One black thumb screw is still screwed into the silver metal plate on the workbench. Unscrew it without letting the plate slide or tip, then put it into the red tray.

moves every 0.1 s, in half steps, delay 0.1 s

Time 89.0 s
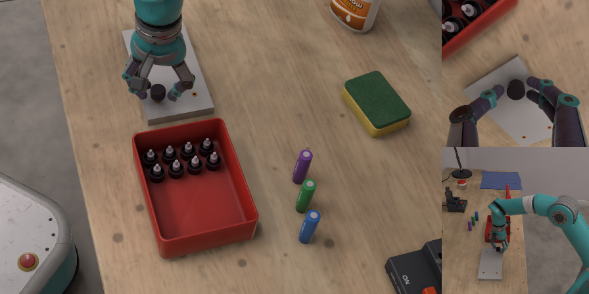C555 R491703408500600500408500538027t500479622i510520623m490520623e431624423

hold
hold
R500500500500496500500t500504500i500495499m500496500
R500500500500494500500m500495500
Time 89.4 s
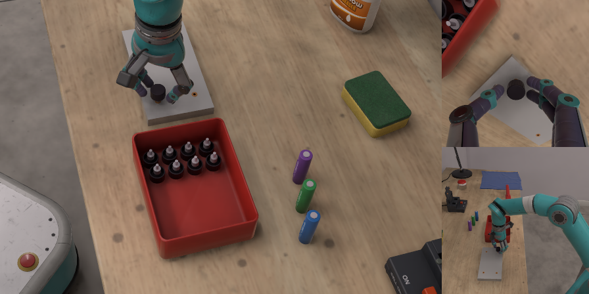C555 R491703408500600500410500543027t500479622i510520623m490520623e431624423

R500500500500484500500t500504500i500495500
R500500500500468500500t500504500i500496500m500495500
R501500502500434500500t500504500i500496500m500495500
R501500502500404500500t500499500i500495500m500498500
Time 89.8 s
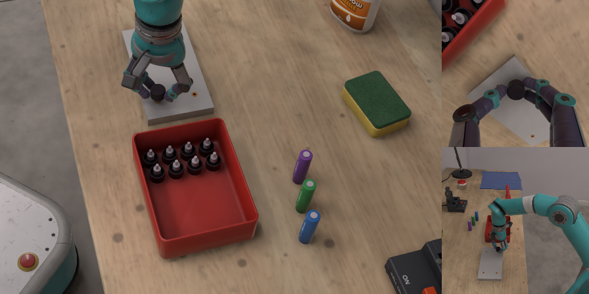C555 R491703408500600500404500526017t500483622i510515623m490515623e431624423

R500500500500388500500t500499500i500498500m500501500
R500500500500384500500t500504499i500498499m500497499
R500500500500384500500t500509497i500496498m500495498
R500500500500384500500m500494498
